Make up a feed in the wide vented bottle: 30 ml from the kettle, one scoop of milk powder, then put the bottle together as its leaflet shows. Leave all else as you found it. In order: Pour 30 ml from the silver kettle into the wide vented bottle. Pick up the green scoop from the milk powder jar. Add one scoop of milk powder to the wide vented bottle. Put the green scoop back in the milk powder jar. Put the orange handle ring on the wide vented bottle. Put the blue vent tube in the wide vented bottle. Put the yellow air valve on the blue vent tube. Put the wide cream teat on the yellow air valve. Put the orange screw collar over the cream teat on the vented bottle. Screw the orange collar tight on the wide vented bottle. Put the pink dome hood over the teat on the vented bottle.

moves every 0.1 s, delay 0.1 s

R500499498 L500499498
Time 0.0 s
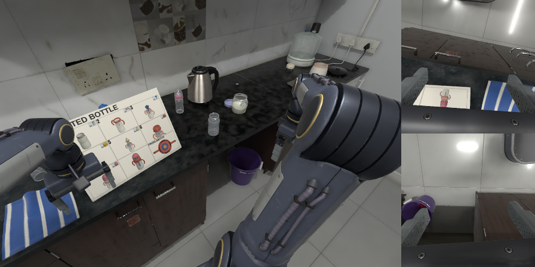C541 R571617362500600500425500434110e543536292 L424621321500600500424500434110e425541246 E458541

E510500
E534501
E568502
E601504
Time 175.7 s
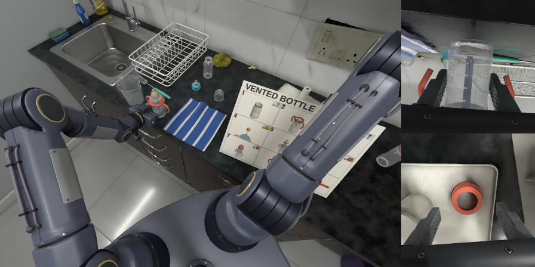C559 R626662362500600500437500423077e582555317 L454666388548537579414500552056e416575306 E477559

hold
hold
hold
hold
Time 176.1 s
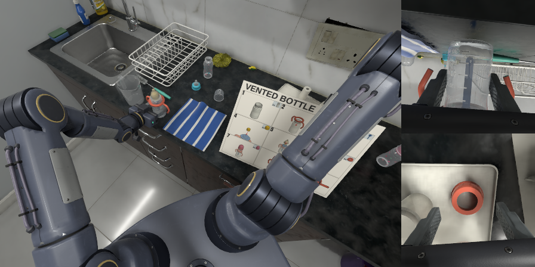C559 R626662362500600500437500423077e582555317 L454666388548537579414500552056e416575306 E477559

hold
R499510499
R499521500
R499527500
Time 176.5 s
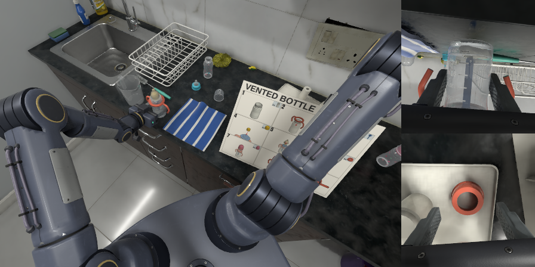C559 R626665362500600500437500423077e584557319 L454666388548537579414500552056e416575306 E477559

R500525500
R500518500e501511510
R499511499500500500460e500507507
R499504499500500499460
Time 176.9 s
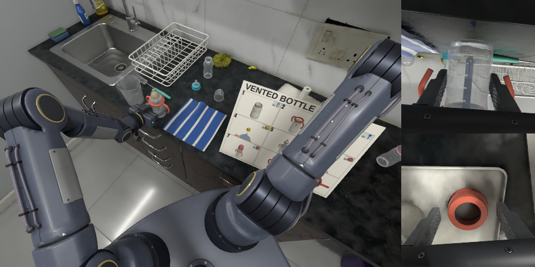C559 R626674362500600500437500423077e585562322 L454666388548537579414500552056e416575306 E477559

R499501498500500500460
hold
hold
R500500500501500499460
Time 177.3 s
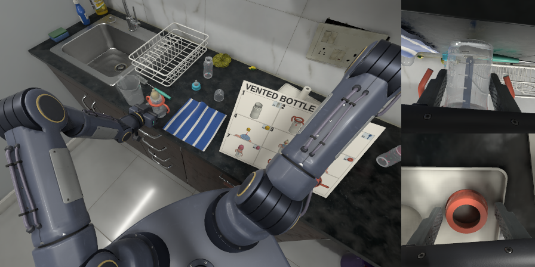C559 R625675362499600500437499423058e585562322 L454666388548537579414500552056e416575306 E477559

R500500500501500499490
R500500500501500499490
R500497500500500499490
R500486500
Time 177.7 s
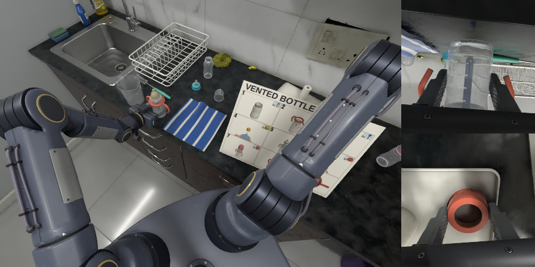C559 R626675362500600500437500423055e585562322 L455666388548537579414500552056e416575306 E477559

R499471500
R494454503501498500500
R489442508500496501500
R486437511500494501500
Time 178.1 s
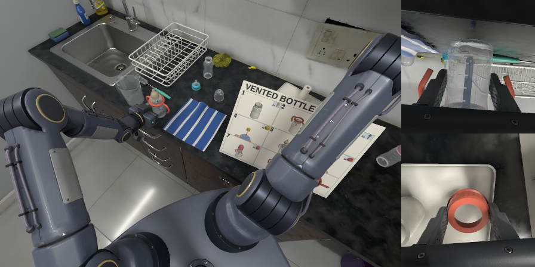C559 R625664363501600501438501422055e582556319 L454666388548537579414500552056e416575306 E477559

R486437512500494500500
R482441513500494500500
R476446515499493500500
R465459517499487500500
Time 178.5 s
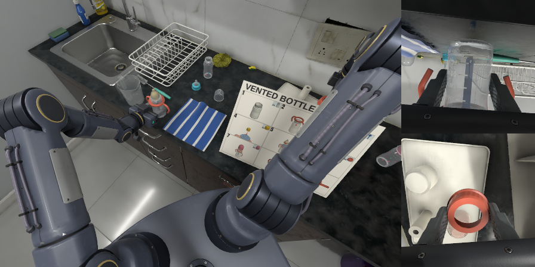C559 R617635370500600501446501416055e573545311 L454666388548537579414500552056e416575306 E477559

R453471520500480500500
R443483522500476500500
R438491524500475500500
R436494525500474501500
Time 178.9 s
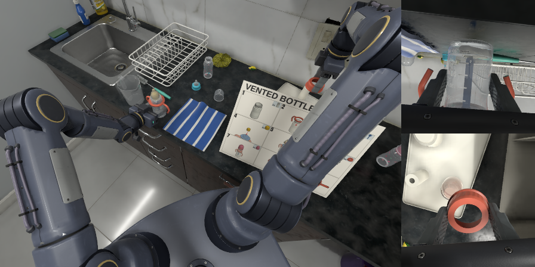C559 R597624379501600500472500404055e568541310 L455666388548537579414500552056e416575306 E477559

R434495526500474501500
R436494526500474500500
R436495525500474500500
R435495525501474500500
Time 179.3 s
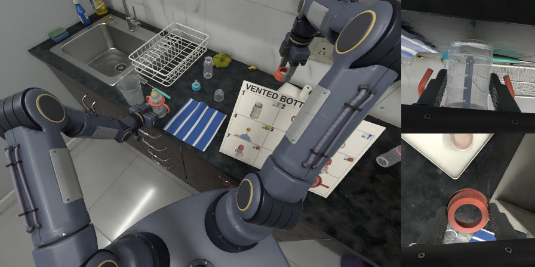C559 R570622391500600500511499401055e563543316 L455666388548537579414500552056e416575306 E477559

R434496524501474500500
R434497519500475500500
R434498513500474501500
R433499507500472501500
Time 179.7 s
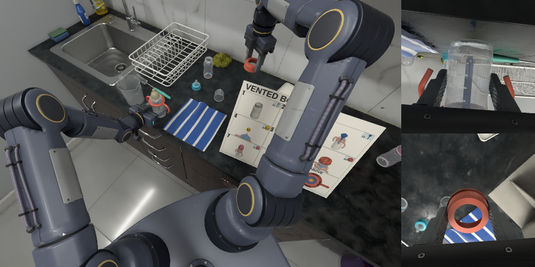C559 R542621401501600500547499412055e554547326 L455666388548537579414500552056e416575306 E477559

R435500502500471500500
R434503496501469500500
R433504490501468500500
R434505485500468500500
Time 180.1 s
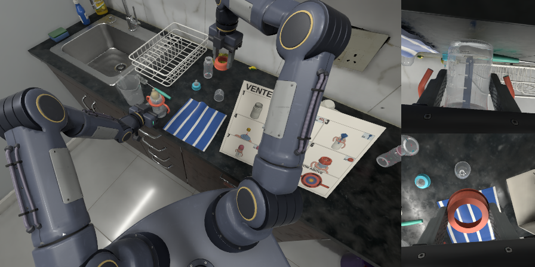C559 R513622401500600500581500442055e545550331 L455666388548537579414500552056e416575306 E477559

R433506482500467501500
R432508480500467501500
R433509479500468500500
R433509480500467500500
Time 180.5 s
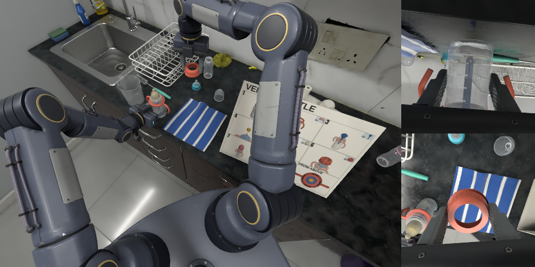C559 R485625394500600500599500486055e533554335 L455666388548537579414500552056e416575306 E477559

R434509480500468501500
R440512482500470501500
R452516485501475500500
R471522490501486500500
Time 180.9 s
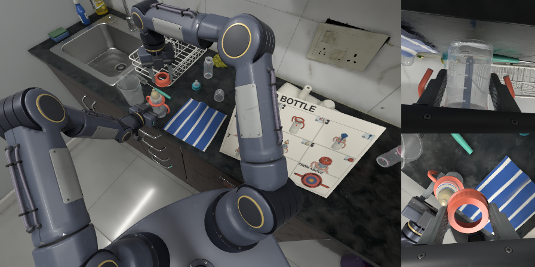C559 R458631387500600500595500532055e517561338 L455666388548537579414500552056e417575306 E477559

R489526496
R499525499500500501500
R502521499
R501511499
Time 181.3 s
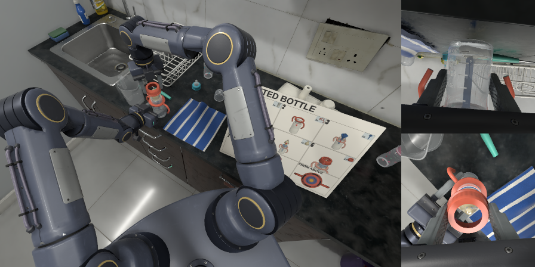C559 R453641385500600500592500539055e515565340 L455666388548537579414500552056e417575306 E477559

R501503499500500500500
hold
hold
hold
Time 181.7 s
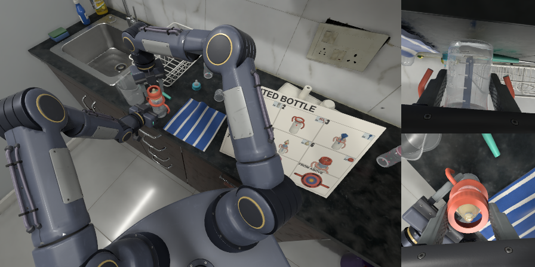C559 R453643385500600500592500539055e515565341 L455666388548537579414500552056e417575306 E477559

hold
R501500499
hold
hold
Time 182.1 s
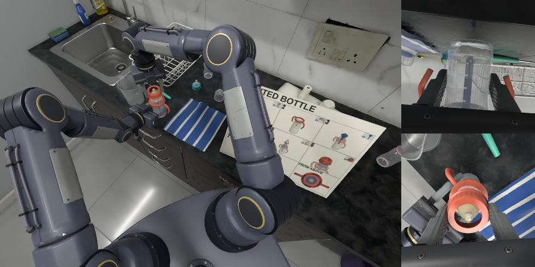C559 R454643385500600500592500539055e515565341 L455666388548537579414500552056e417575306 E477559

R501499499
hold
hold
R500502499
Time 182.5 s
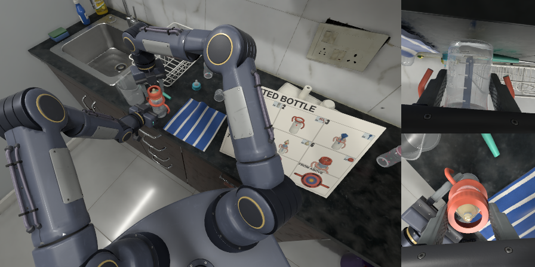C559 R454643385500600500592500539055e516565341 L455666388548537579414500552056e417575306 E477559

R500505498
R500509498
R500511498
R500511499
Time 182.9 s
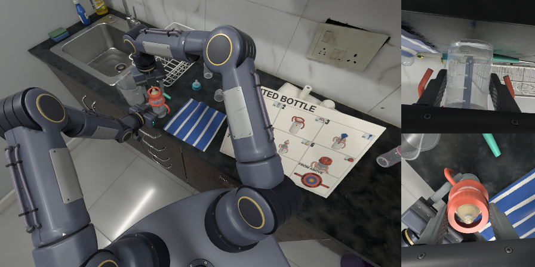C559 R454645385500600500592500539055e515566341 L455666388548537579414500552056e417575306 E477559

R501510499
R501509499
R500506499
hold
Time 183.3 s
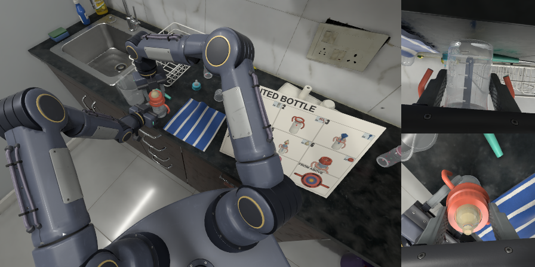C559 R454650385500600500592500539055e515568342 L455666388548537579414500552056e417575306 E477559

R500501498
hold
hold
hold
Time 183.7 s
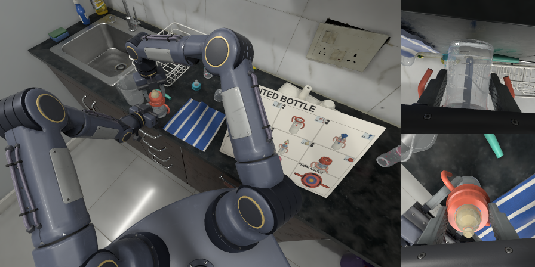C559 R454650385500600500592500539055e515568342 L455666388548537579414500552056e417575306 E477559

hold
hold
hold
R500501498500512500500
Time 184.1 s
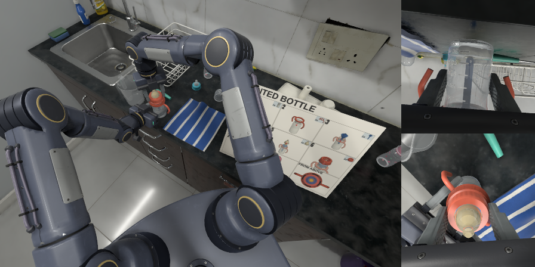C559 R454650385500600500592500539055e515568342 L455666388548537579414500552056e417575306 E477559

R500501498500531500500
R500501498500543500500
R500501498500547501500
R500501498500547500500
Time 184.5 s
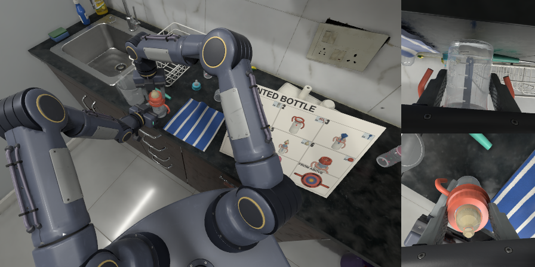C559 R454650385500600500600500494055e513566340 L455666388548537579414500552056e417575306 E477559

R500501499500547500500
R500501499500548500500
R500501498500549500500
R500501498500547500500
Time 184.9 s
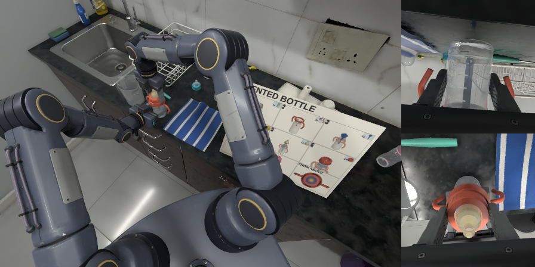C559 R454651385500600500572500431055e510564338 L455666388548537579414500552056e417575306 E477559

R500501498500547500500
R501501498500548500500
R501501498500548500500
R500501499500547499500
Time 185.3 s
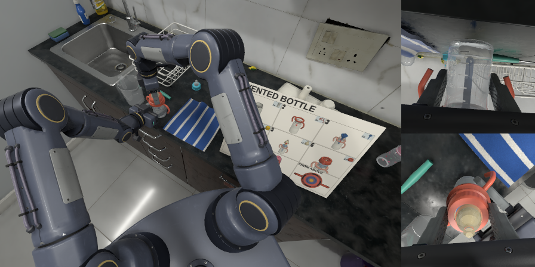C559 R454651385499600500520500402055e507562336 L455666388548537579414500552056e417575306 E477559

R500501499500548499500
R501501498500547499500
R501501498500549500500
R501501498500548500500
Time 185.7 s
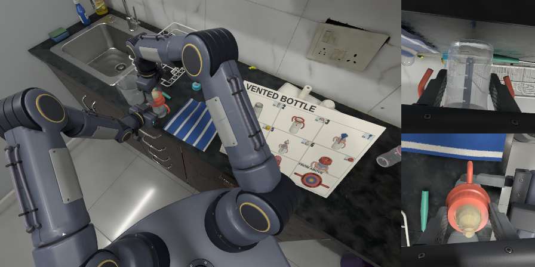C559 R454651385499600500445500417055e503561332 L455666388548537579414500552056e417575306 E477559

R501501498500547499500
R501501498500548499500
R501501499500547499500
R501502499499548499500
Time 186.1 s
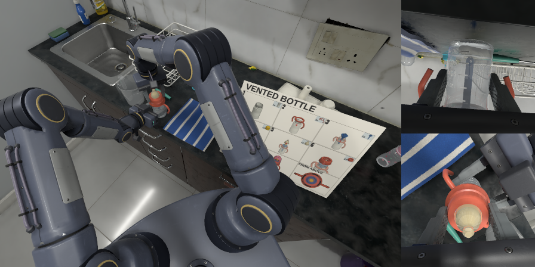C559 R454651385499600501404500472055e499560329 L455666388548537579414500552056e417575306 E477559

R501501498499547500500
R501501498500549499500
R501501498500549499500
R501502498499548499500
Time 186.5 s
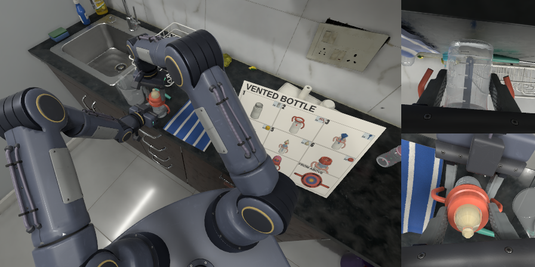C559 R453651385500600501408499540055e495560326 L455666388548537579414501552056e417575306 E477559

R501501498499548500500
R501501498499547500500
R501501498499547500500
R501502498499546499500
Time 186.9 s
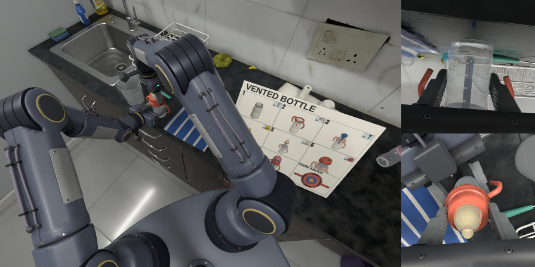C559 R454651385499600501455499589055e490561323 L455666388548538579414500552056e417575306 E477559

R501501498499548500500
R501501498499547500500
R501501498499532500500
R500501498500513500500
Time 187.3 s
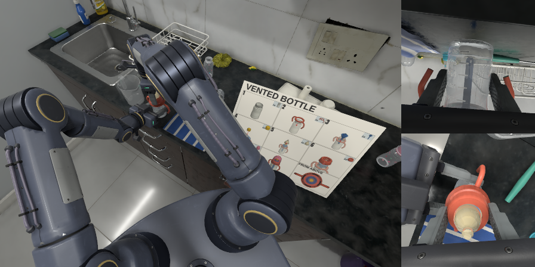C559 R454651385500600501514500599055e487562321 L455666388548538579414500552056e417575306 E477559

hold
R501501498499500500500
hold
hold
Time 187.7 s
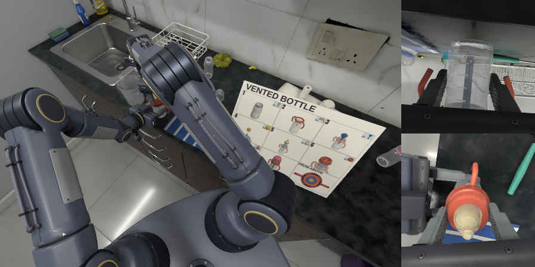C559 R454651385500600501526499597055e486562320 L455666388548537579414500552056e417575306 E477559

hold
hold
hold
hold
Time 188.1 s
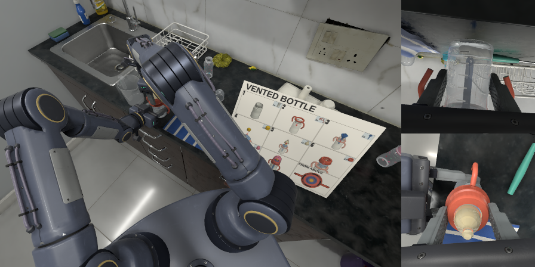C559 R454651385500600501526499597055e486562320 L455666388548537579414500552056e417575306 E477559

hold
R501500498499500500514
hold
hold
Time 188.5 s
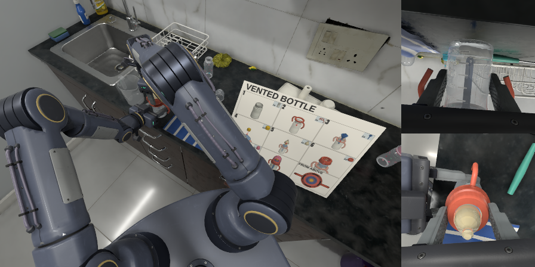C559 R454651385500600501526499597055e486562320 L455666388548537579414500552056e417575306 E477559

R500500498499497500500
R500500499500482500500
R500499499500465500500
R501499499500457500500
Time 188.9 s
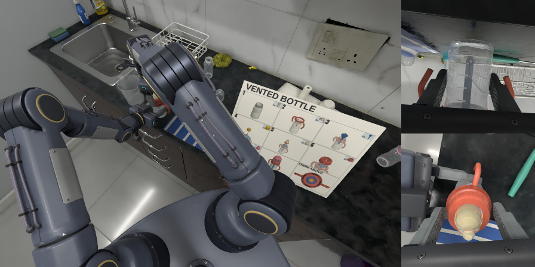C559 R454652385500600500509500600069e488562321 L455666388548537579414500552056e417575306 E477559

R500499499500456500500
R501499499500456500500
R500498499500456500500
R501499499500456500500
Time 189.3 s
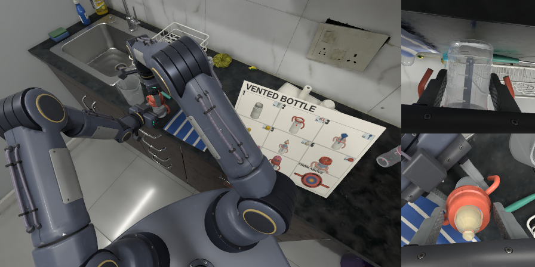C559 R454651385500600500446500584069e492561324 L455666388548537579414500552056e417575306 E477559

R500500499500456500500
R501500499500457500500
R501499500500456500500
R501499499500456500500
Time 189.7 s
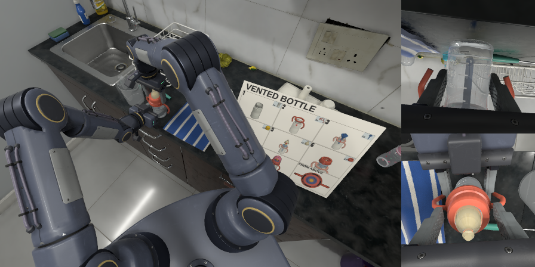C559 R454651385500600500406500534069e497560327 L455666388548537579414500552056e417575306 E477559

R500499499500457500500
R500499499500457500500
R500499499500456500500
R501499499500456500500
